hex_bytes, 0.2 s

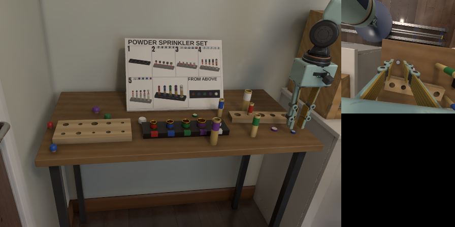R 513 518 926, 0 100 0, -99 0 -17, 34. Base. Camera 1368, 3 48 87, 100 -6 0

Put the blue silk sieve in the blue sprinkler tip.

8057FA81C800800800CF0800800800
